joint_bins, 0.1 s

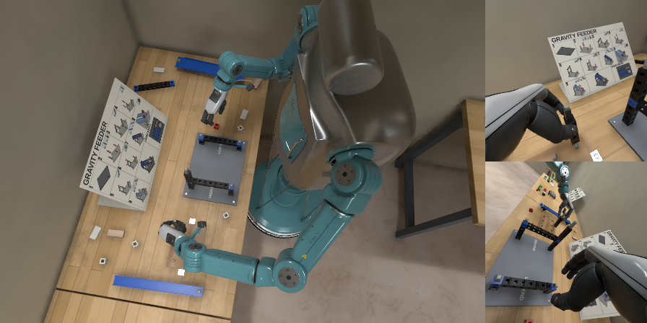R joints 3 14 -10 131 30 -92 -18, 359 -145 199, 0 0 -100, 72 70 0, 41, tips 15 18 124, 21 75 125, 4 75 125. L joints 42 43 -53 71 92 -40 -5, 532 225 129, -14 -48 -87, -96 28 0, 7, tips 15 -32 124, 15 -62 125, 7 -45 64. Torso joints 404. Base. Camera 382 450 1282, -9 -35 -93, -99 12 5

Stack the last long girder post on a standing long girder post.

128 128 128 128 128 128 128 109 128 128 128 128 128 128 128 128 128 129 130 128 133 125 127 134 0 128 128 128 128 128 128 128 128 128 128 128 128 128
